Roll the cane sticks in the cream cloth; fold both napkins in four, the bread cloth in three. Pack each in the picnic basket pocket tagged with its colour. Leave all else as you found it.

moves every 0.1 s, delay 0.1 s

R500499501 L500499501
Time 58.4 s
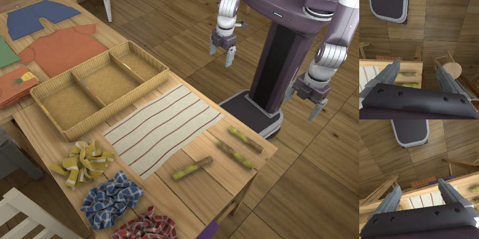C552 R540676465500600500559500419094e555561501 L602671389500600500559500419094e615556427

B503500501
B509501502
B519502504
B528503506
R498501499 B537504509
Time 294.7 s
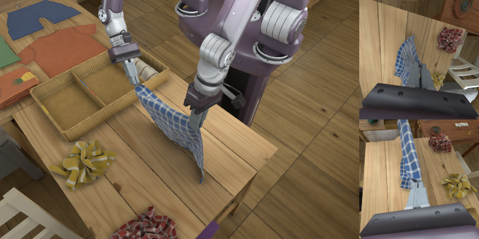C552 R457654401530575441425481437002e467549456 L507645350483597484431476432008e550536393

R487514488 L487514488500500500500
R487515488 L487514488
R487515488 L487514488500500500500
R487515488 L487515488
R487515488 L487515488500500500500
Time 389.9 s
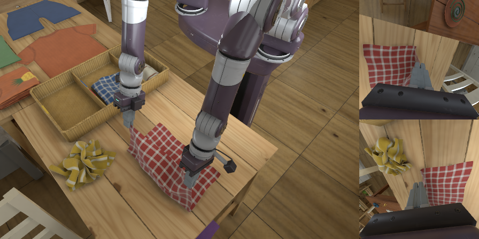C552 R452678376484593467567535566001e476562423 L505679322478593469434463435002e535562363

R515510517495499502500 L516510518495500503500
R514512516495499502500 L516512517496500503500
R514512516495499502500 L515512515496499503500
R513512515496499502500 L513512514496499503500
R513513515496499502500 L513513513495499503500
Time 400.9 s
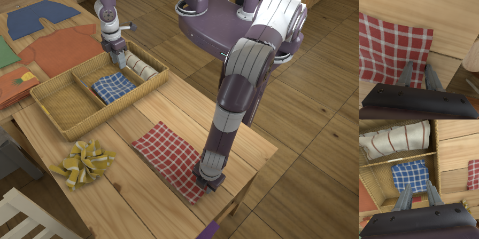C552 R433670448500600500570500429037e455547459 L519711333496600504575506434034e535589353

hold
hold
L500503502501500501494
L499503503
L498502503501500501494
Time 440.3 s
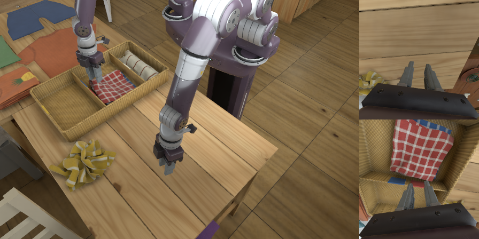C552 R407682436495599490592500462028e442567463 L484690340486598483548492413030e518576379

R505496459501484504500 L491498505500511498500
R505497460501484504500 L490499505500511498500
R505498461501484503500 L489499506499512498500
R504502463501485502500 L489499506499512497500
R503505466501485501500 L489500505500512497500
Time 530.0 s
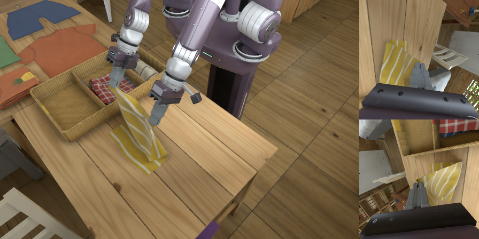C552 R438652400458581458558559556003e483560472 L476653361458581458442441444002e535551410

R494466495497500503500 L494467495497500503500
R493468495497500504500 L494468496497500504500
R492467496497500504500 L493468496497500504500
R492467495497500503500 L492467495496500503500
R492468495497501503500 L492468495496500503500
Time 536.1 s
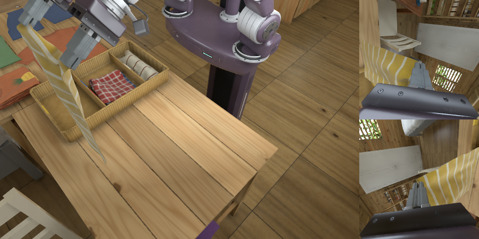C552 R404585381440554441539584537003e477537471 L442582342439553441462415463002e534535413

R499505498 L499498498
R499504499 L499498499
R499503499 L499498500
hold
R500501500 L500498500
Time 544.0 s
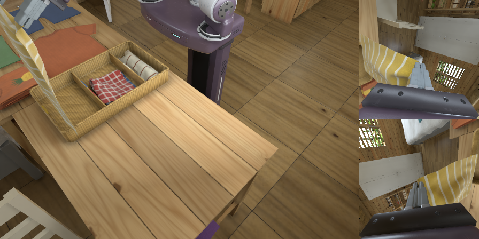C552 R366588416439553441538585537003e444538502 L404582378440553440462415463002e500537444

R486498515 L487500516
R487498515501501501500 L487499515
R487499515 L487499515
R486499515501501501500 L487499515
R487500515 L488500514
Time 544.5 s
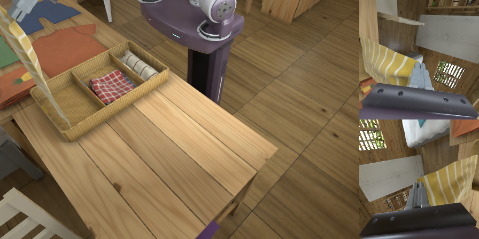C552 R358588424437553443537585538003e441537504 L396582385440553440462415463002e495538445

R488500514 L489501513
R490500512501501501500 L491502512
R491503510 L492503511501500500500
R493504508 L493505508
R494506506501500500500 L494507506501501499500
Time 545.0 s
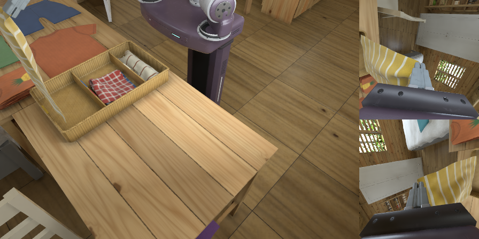C552 R352590430436554445537584539003e439537505 L390583392440554441462416462002e491540447

R496508504502500499500 L496508504
R497509502 L498509502501500499500
R499510501501500499500 L499510500
R500510500501501499500 L500511499501500499500
R500511499501501499500 L500512499502500499500
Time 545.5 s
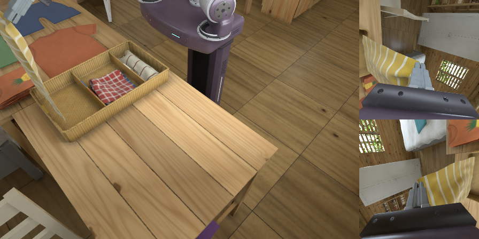C552 R349595431437556446538583541003e436538504 L388589393441556442460417461002e487542447

R499511498502500499500 L500512498502500499500
R499511498502500499500 L500511498501500499500
R499511498501500499500 L499511498501500498500
R499510499501500499500 L499510499
R499509499501500499500 L499509498501500499500
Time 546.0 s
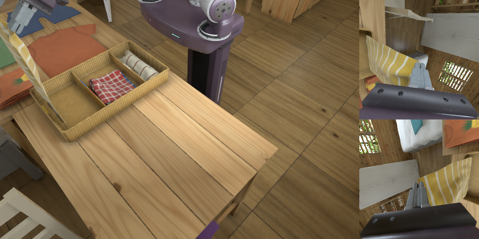C552 R348601430438559448540581543003e434540502 L387596392443559444458419459002e485544445

R500508498501500499500 L500508498501500499500
R500506498501500499500 L500507499501500499500
R500505499 L500505499
R500504499 L500503499
L501502500501500500500
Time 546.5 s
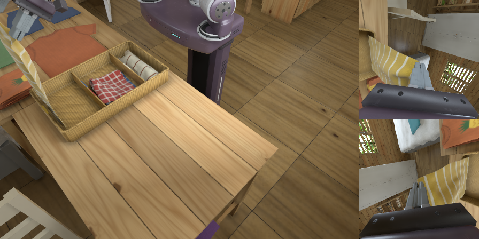C552 R347606429439561449542579545003e431542500 L386600391444561444456421457002e482546444

R501501500500500500500 L501502500
L502501500500500500500
hold
hold
hold
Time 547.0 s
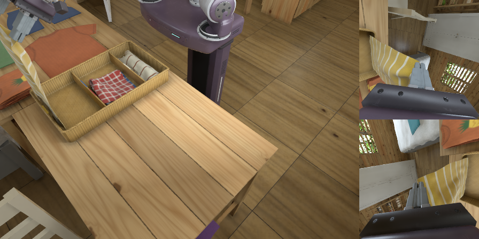C552 R347607429439561449542579545003e431542499 L386601390444561445456421457002e482547444

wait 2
R502498499
L502498500
hold
L502499500
hold
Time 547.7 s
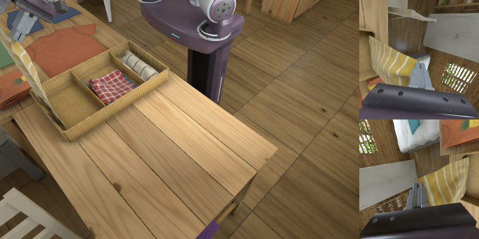C552 R347606429439561449542579545003e431542499 L386600390444561445456421457002e482547444

hold
hold
hold
hold
hold
R501500501501500500500
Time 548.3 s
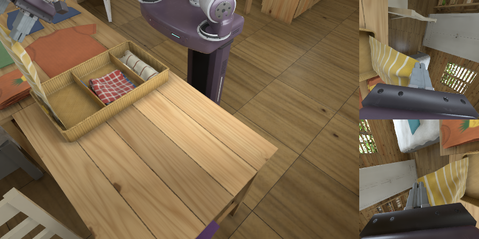C552 R347606429439561449542579545003e431542499 L386601390444561445456421457002e482547444

L502501501
R502502501 L502503501
R503504501500500499500 L502504501500500499500
R504505502 L503504502501500499500
R505505503501500499500 L505505503
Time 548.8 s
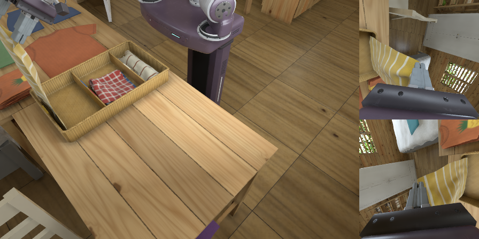C552 R347608429440562450543578545003e431543499 L386602391444562445456422457002e482547444

R506506505 L507507505501500499500
R508506506502500499500 L508507506502500498500
R510506508502500498500 L509507508502500498500
R511506509503500497500 L510507509502500498500
R511507510503501497500 L511507510503500497500
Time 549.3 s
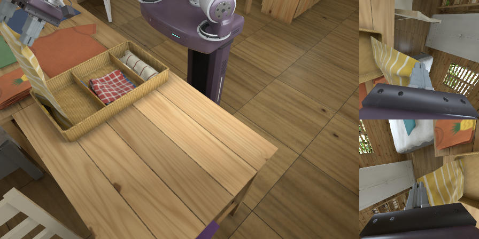C552 R351612432441565452545576547003e432542500 L389606394446565447454424454002e483546444

R511506510503501498500 L512506510503500497500
R512506510503500498500 L513506510503500497500
R513505510502500497500 L512506510503500497500
R513506510502500497500 L512507511503500497500
R513506511503500497500 L512508511502500497500
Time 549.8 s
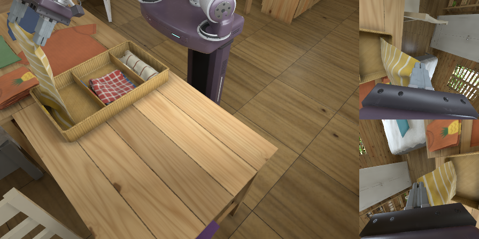C552 R356615438444570455548571551003e434540502 L395610399449570450450429451002e486544446

R513508511503500497500 L512508511502500498500
R513508511503500497500 L513509511503500497500
R513509511503500497500 L514510511503500497500
R513510510504501497500 L514510512503500497500
R513511510504501497500 L514511512504500497500
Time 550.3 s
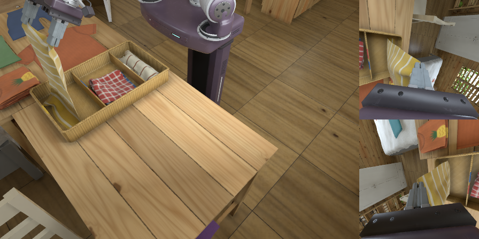C552 R362620443448575459552566554003e437539504 L401615405452575453447433448002e488542448

R513512511503500497500 L514512511504500496500
R513512511503500497500 L513512511503500496500
R513511511503500497500 L513512512503500497500
R513512511503500497500 L513513512503500497500
R513513511503500497500 L513513511503500497500
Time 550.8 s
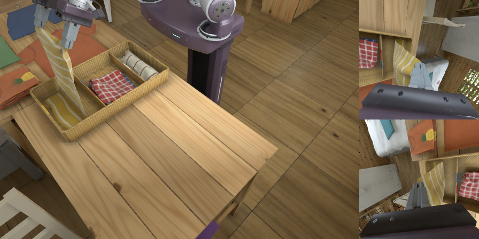C552 R368627449452580464556560558002e438538505 L407622411457580458443440444002e490541450

R512513510503500497500 L513513511503500497500
R512513510503501497500 L513514511503500497500
R512514510503501497500 L511514510503500497500
R511515510503500498500 L511515510503500497500
R511515509503500498500 L512516509503500497500
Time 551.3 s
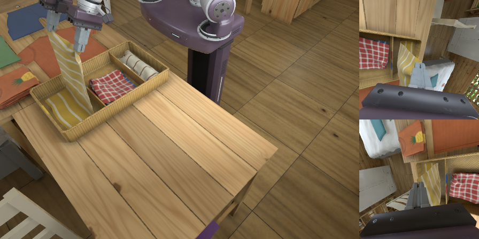C552 R374635455456584469559554560002e439539506 L413630417461584462440446441002e490540451

R511515509503500497500 L512515509503500497500
R510514508503500497500 L510514509502500497500
R509513507502500498500 L508513508502500498500
R508510506502500499500 L508511506502500498500
R507507505501500499500 L507508505
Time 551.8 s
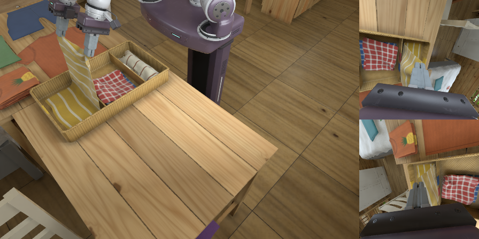C552 R379643459459587472561548563002e438541505 L417638421465587466438451439002e489541451

R505505504501500499500 L505505504501500499500
R504504503 L503503503
L502502502
hold
hold
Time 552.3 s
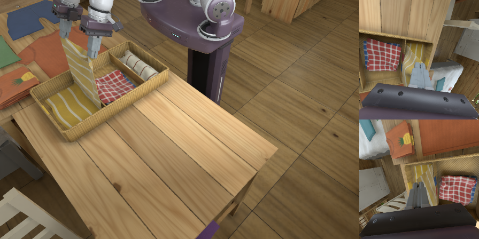C552 R380645461460588474562547563002e438542505 L419640423467588467437453438002e488542452

hold
hold
hold
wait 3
R500500499 L500499499
R498500498 L499500497
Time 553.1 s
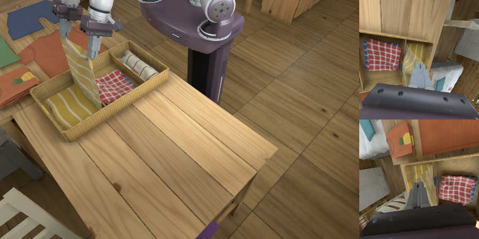C552 R380645461460588474562547563002e438542505 L419640423467588467437453438002e488542452

R496500496 L497501495
R495501494 L494501494
R493502492500500499500 L492501492501500500500
R491501491 L491501490
R489502489 L489502488
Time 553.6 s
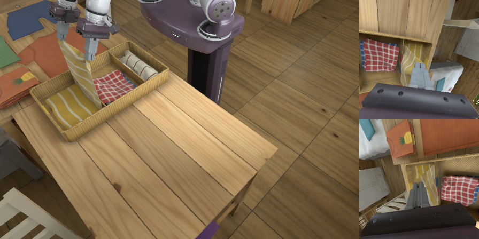C552 R377646458461588474562546563002e435543502 L416641420467589467437453438002e486544450

R488502488501500500500 L487503488500500500500
R488503488 L487504487
R488505488 L488505487500500500500
R489506488 L489506488
R489506489 L489507488
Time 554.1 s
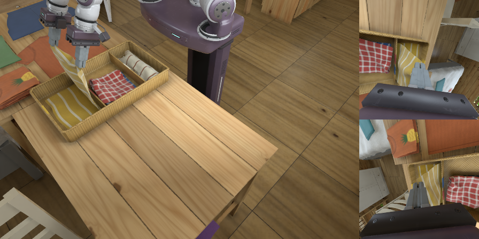C552 R370649451462589475562545564002e429546497 L409643413467589468437454438002e480548446

R489507489 L489508488
R489509489 L489509489
R490510490499500501500 L490510489
R491510490 L490510489
R490510490 L490511489499500501500
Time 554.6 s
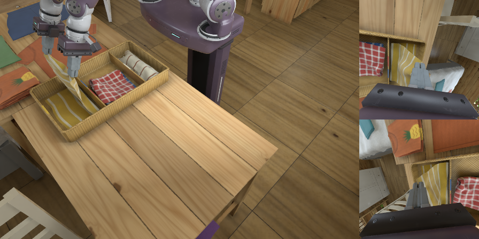C552 R364654445461589475562545564002e423552491 L402649407468589468437454438002e474555442

R490510490 L490511489
R490511491 L489511489
R491510490499500501500 L489510490
R491510490 L490510490
R491510491 L491510490499500501500
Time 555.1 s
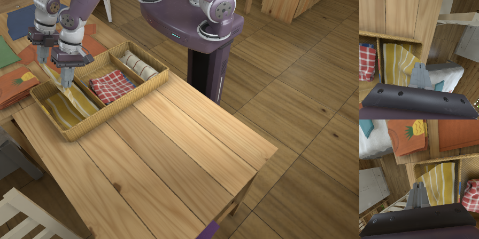C552 R358660439461588474562546563002e418560487 L396655400467589467437454438002e468563438

R491511491499500501500 L492511490
R492511491 L492511491499500502500
R492511492499500501500 L492511491
R493510492499500502500 L492511492
R493510492 L493512492499500501500
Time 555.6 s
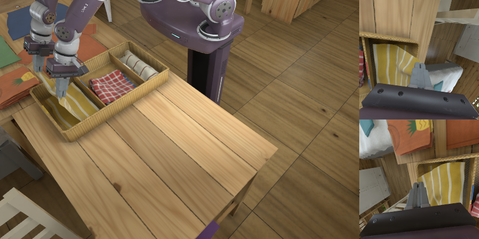C552 R353667434460588473562547563002e414567483 L391662395466588466438452438002e464571435

R493511492 L492512492
R493510492499500501500 L492511492499500501500
R493510493 L493510492499500501500
R494510493499500501500 L494509493499500502500
R494509493499500502500 L494509493
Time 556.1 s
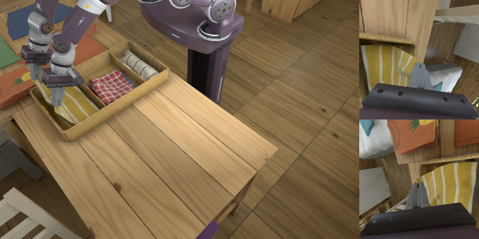C552 R349673430459587472561549562002e411575479 L386668390465587465438451439002e460579432

R494508494 L494509494499500501500
R495508494499500501500 L494509494499500501500
R495508495498500501500 L495508495499500502500
R496506495 L496507495
R497505496 L497506496499500501500
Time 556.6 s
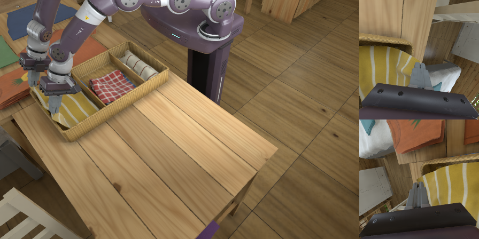C552 R345679426457585470560551561002e408582477 L382674387463586464439449440002e458587430

R498504497499500501500 L498504497
R499502498 L499503498
R500501499 L500501499499500501500
hold
hold
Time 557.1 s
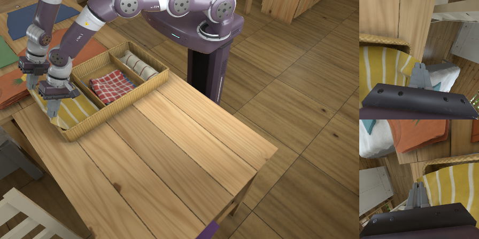C552 R343681424456585469560553561002e407585477 L380676385462585463440447440002e457591429

hold
hold
R502500501 L502499500
R503500502 L503500501
R504500503 L505501503501500499500
R505501503501500500500 L506501505
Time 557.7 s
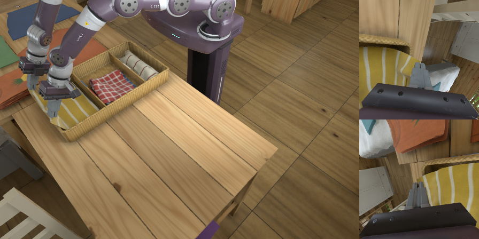C552 R343681425456585469560553561002e407585477 L381677385462585463440447440002e457591430

R506502504 L508502506
R507503505 L509503507
R508503507 L510503509
R510504508501500499500 L511503510501500499500
R510504509 L512504511
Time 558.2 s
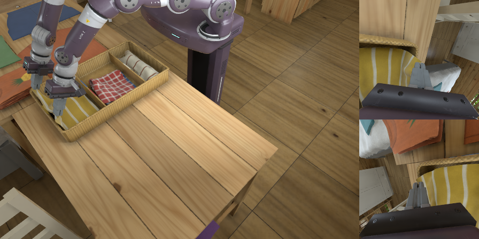C552 R346683427457585470560552561002e408585477 L384679389463585463439448440002e458588431

R511504509 L512505511
R511504509 L512505510
R511505508 L513506511
R511506508500500500500 L513505510
R511505509 L512506510
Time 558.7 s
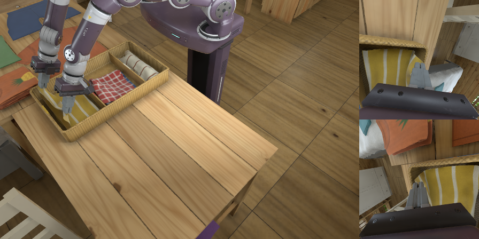C552 R351686432457585470560551561002e411585480 L390682394463586464439448440002e459584433

R510505509 L512507510500500501500e500497504
R509506508499500501500 L512507510499500501500e499498504
R509507507 L511508510
R509507507499500501500 L511509510499500501500
R508506506 L510507508
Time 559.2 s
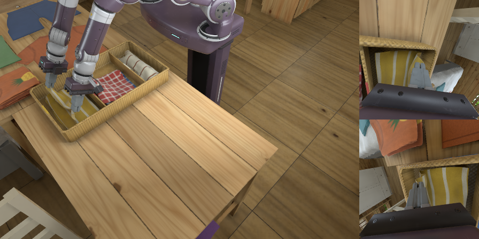C552 R355690436456585469559553561002e415589484 L395686399463585463439447440002e459583435

R508507507499500501500 L511509508499500501500
R508506506 L510508508
R508505506499500501500 L509508508499500501500
R507506505499500502500 L509508507499500501500
R506505505 L509508506499500501500
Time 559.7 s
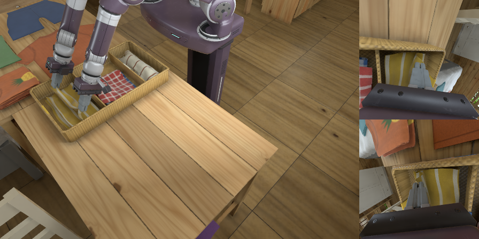C552 R358694439455583468558555560002e420594489 L399691404461584461440445441002e461586438

R506504505499500501500 L507507506499500501500
R506504504 L506506505
R505504503499500501500 L505506504499500501500
R504502503 L504504503
R503501502 L504502502500500501500
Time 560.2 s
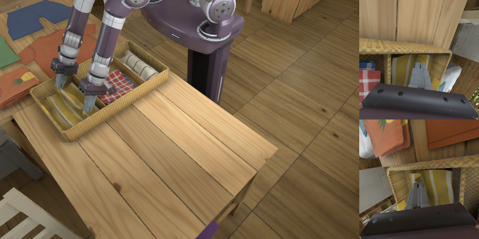C552 R361697441454582467558557559002e424599492 L402695406460582460441443442002e463589440

L503501502
R502500501
hold
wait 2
L502499500
R502500501 L502500501
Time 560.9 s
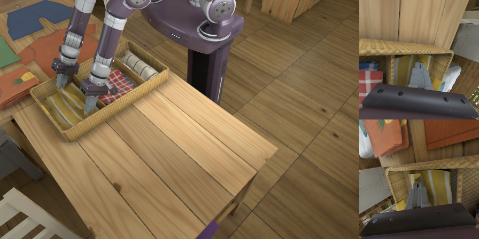C552 R361697442453582467558557559002e425600493 L402695407459582460442443442002e464590441

R503502502 L503501502499500501500
R504503503501500499500 L504502503
R505503503 L504503503
R505504504502500499500 L505504503
R504505503502500498500 L505504503499500501500
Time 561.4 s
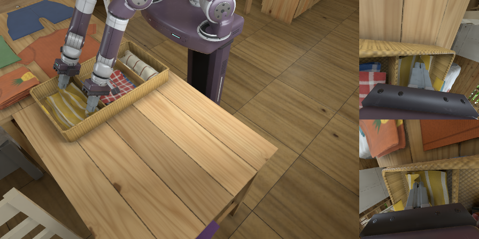C552 R363699443454583468558555560002e425600493 L404697408459581459442442443002e464591442

R504505503 L505504503
R504505503501500499500 L504504502
R504504503502500499500 L503503502
R503503502 L503502502
R502502501501500499500 L502501501
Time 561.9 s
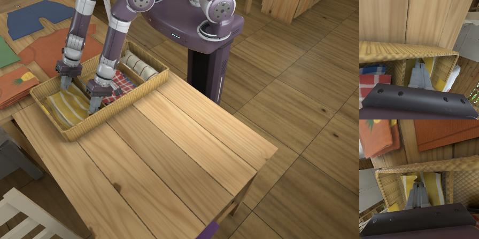C552 R364702445457585470560552561002e424601492 L405699409458581459442441443002e465594443

hold
hold
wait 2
R502499501 L502499501
hold
R503498502 L502499501
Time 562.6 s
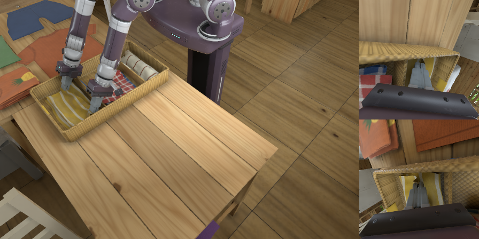C552 R364702445457586471560551562002e423600492 L406700410458581459442441443002e466594443

R503498502 L503499502
R504499502 L503499502
R504499503 L503499502
R504499504 L504499502
R504499504 L504498502
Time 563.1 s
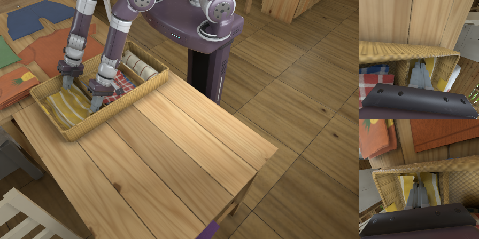C552 R365702446457586471560551562002e424600493 L406700411458581459442441443002e466594443

R504499503 L503498502
R503499503 L503499501
hold
R502500501 L502499501
hold
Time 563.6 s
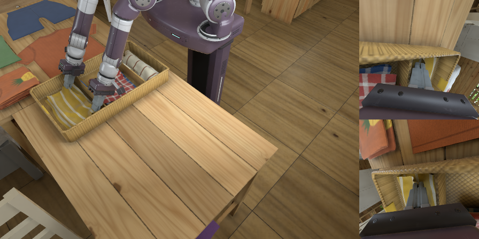C552 R366702447457585471560551562002e425600494 L407700411458581459442441443002e467593444

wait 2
R501498500
R501498500500500500514 L501499499500500500514
R500498499500500500506 L500498499500500500506
R500498499 L502500500
R501498499500500500508 L501499500
